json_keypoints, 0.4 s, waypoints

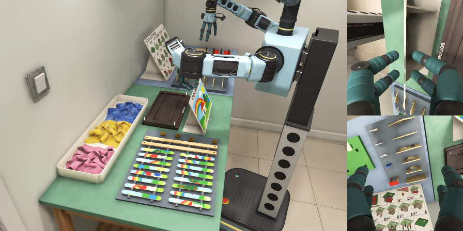R 495 -253 320, 0 0 -100, 0 100 0, 112, tips 19 -66 131, 19 66 131, -19 66 131, -19 -66 131. L 404 135 186, -46 -13 -88, 85 23 -47, 20, tips 19 19 130, 19 -17 130, -19 -17 130, -19 17 130. Base. Camera -69 1231 798, 39 -74 -56, -88 -48 2
{"right": {"points": [495.6, -253.2, 440.5, 495.3, -319.0, 320.5, 495.4, -187.3, 320.5], "thumb": [18.6, -65.8, 131.2], "index": [18.6, 65.7, 131.2], "middle": [-18.6, 65.7, 131.2], "ring": [-18.6, -65.7, 131.2]}, "left": {"points": [458.6, 150.5, 291.2, 420.8, 139.9, 176.1, 386.9, 130.6, 194.9], "thumb": [18.6, 18.7, 130.0], "index": [18.6, -17.4, 129.7], "middle": [-18.6, -17.3, 129.7], "ring": [-18.6, 17.4, 129.7]}, "base": [0.0, 0.0, 0.000]}

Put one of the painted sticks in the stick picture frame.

{"right": {"points": [495.3, -253.1, 440.6, 495.1, -318.9, 320.6, 495.1, -187.2, 320.6]}, "left": {"points": [446.1, 147.7, 269.5, 403.8, 135.8, 156.9, 379.1, 129.0, 170.7], "thumb": [18.5, 16.1, 130.1], "index": [18.6, -14.0, 130.0], "middle": [-18.6, -14.0, 130.0], "ring": [-18.6, 14.0, 129.9]}, "base": [-0.2, 0.1, 0.000]}
